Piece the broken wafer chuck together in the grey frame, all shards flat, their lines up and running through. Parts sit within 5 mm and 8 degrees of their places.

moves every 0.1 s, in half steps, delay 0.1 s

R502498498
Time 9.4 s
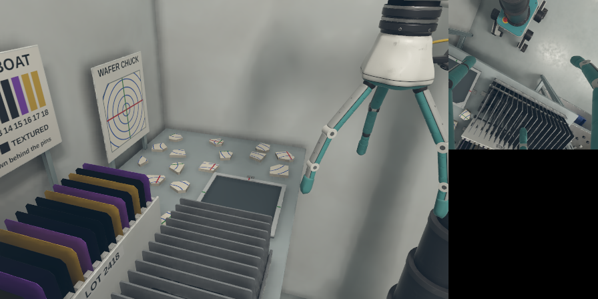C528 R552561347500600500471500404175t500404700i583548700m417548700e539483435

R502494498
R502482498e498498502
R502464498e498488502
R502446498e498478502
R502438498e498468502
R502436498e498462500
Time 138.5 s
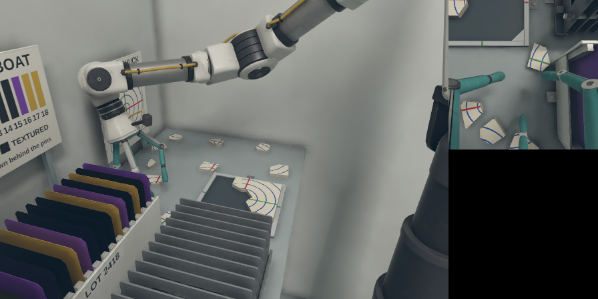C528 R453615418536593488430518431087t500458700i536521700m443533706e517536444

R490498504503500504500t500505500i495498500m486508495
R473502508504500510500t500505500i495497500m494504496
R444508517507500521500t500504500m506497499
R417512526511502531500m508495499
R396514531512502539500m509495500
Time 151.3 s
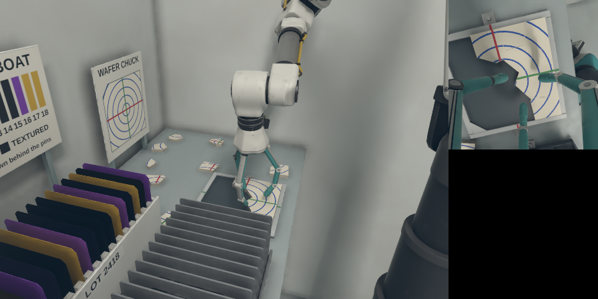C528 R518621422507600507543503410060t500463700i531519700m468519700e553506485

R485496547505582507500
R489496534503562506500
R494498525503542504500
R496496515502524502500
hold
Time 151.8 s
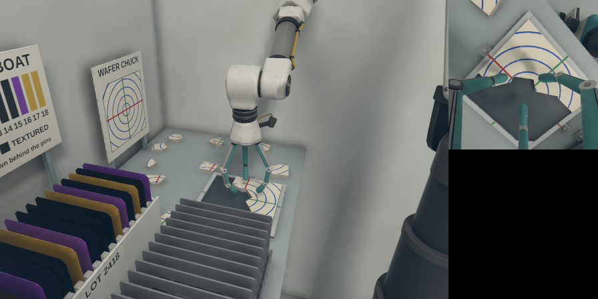C528 R515621431507600506496506400060t500463700i531519700m468519700e553497488

hold
R502498498500502500500
hold
hold
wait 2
Re506502501
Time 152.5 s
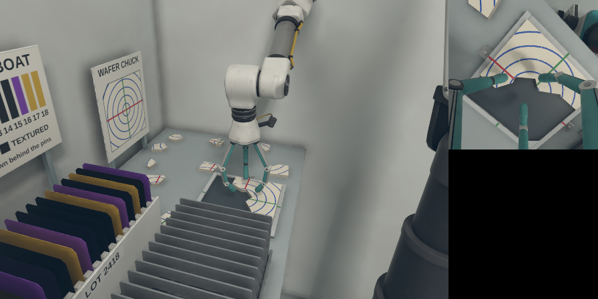C528 R515621431507600506492507401060t500463700i531519700m468519700e553496488

Re514508502
Re527518502
Re535524502
Re542534499
Re552544498
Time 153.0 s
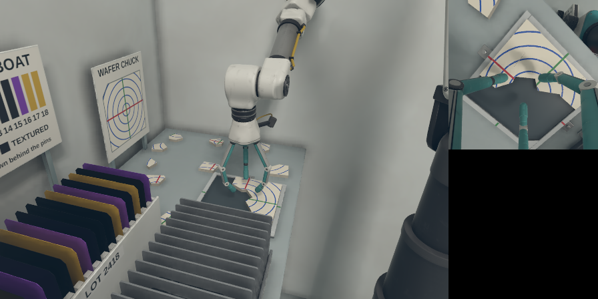C528 R515621431507600506492506400060t500463700i531519700m468519700e556499488

Re562554494
Re569564487
Re576572480
Re583580472
Re585588462
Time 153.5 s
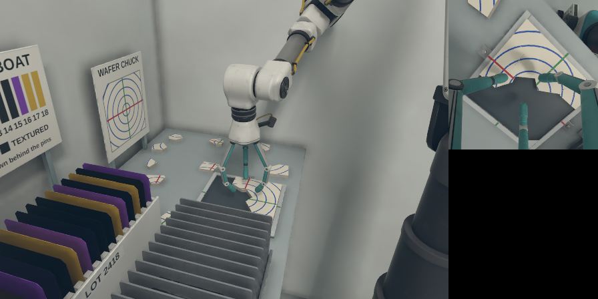C528 R515621431507600506492506400060t500463700i531519700m468519700e568511486

Re583592452
Re582592444
Re566578447
hold
hold
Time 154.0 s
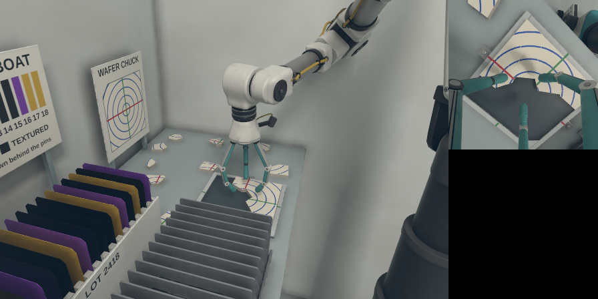C528 R515621431507600506492506400060t500463700i531519700m468519700e584529477

hold
hold
hold
hold
R498498511500514502500
R494498527503532504500e525510490
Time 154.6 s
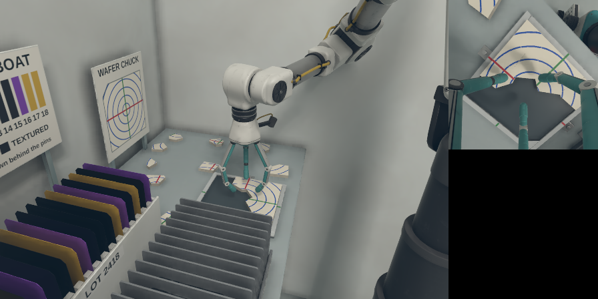C528 R515621431507600506492507401060t500463700i531519700m468519700e586532475

R488498551503564506500e539522477
R485498569505590507500e547536464
R481498582505610507500e547546452
R478498589507620507500
R479498593507624507500
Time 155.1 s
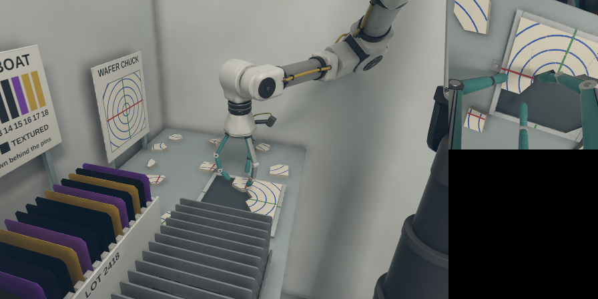C528 R512621441506600505451507413060t500463700i531519700m468519700e593537470

R479498593508626509500
R479498593506626509500
R479498593505626507500
R479498593505626507500
R479498593505626505500
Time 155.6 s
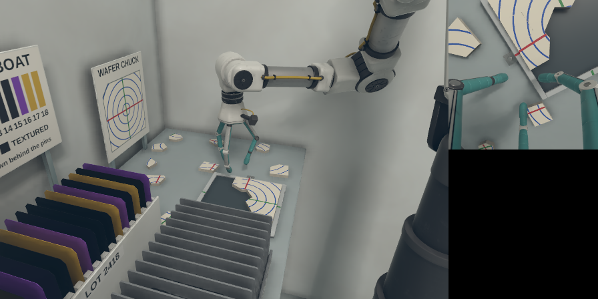C528 R507621462505600503401505490060t500463700i531519700m468519700e596548458

R479498593505626505500
R479498593505626505500
R479498593505628505500
R476498591503628506500
R478498591503626506500
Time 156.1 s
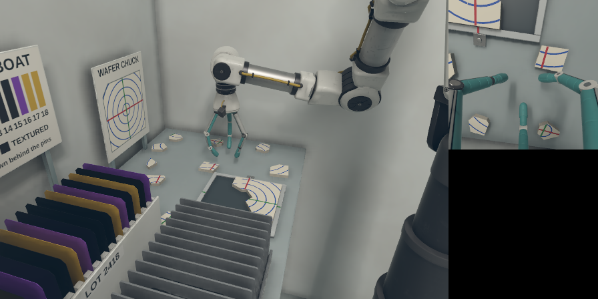C528 R503621479504600502423501563060t500463700i531519700m468519700e587557447

R476498591503626506500
R479498593503626504500
R479498593503626504500
R479498593502626502500
R480498588502624502500e400478510
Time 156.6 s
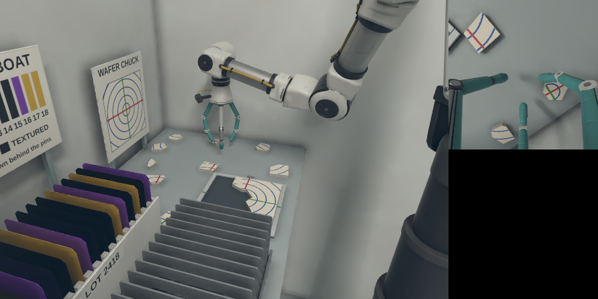C528 R497621500501600500508500600060t500463700i531519700m468519700e569561441

R481500580500614502500
R485504569500598502500
R490510548502574502500
R496514527502552502500
R500510512
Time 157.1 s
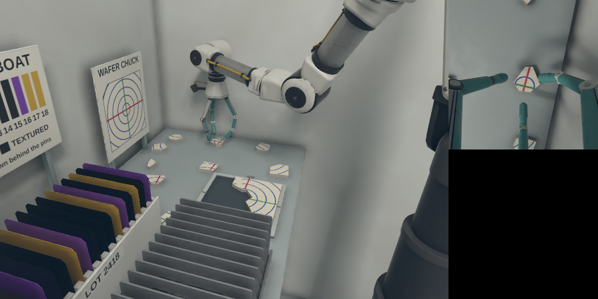C528 R494623514501600499570501571060t500463700i531519700m468519700e552557443

R501504504502514502500
R502500500
hold
hold
hold
hold
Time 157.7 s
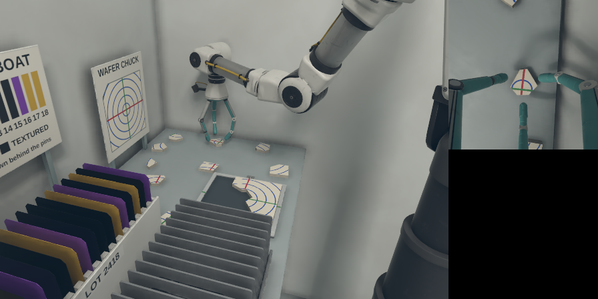C528 R493624515500600500576500565060t500463700i531519700m468519700e550556442

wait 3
R504502497t500502500i499499500m502499500
R506508497t500506499i493495499m507495499
R508518497t500503500i498498500m502499500
R508524497t500504499i496497499m504497499
R506522499t500499500i502501500m498501500
R504516499
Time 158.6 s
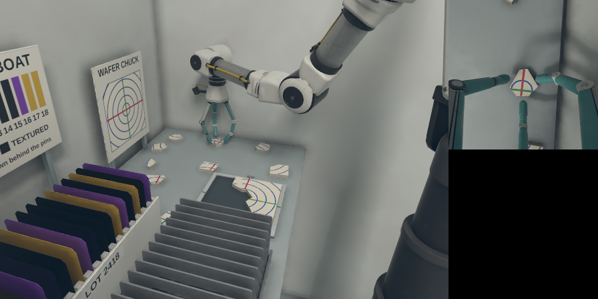C528 R494626515500600500576500565051t500468699i527516699m473516699e550557442

hold
R502502498
hold
hold
hold
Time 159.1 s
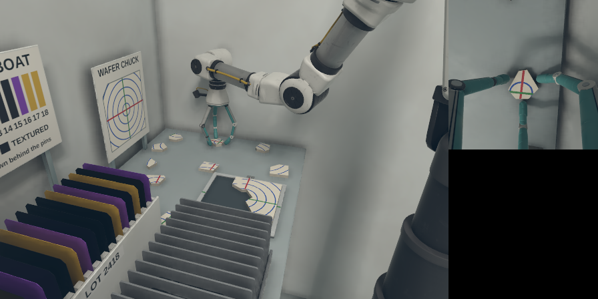C528 R494629515500600500576500565053t500467699i529516699m471516699e550557442

Rt500502500i498499500m502499500
Rt500504500i496498500m504498500
Rt500504500
Rt500504500i497498500m504498500
Rt500504500i497498500m504498500
Rt500504500i497498500
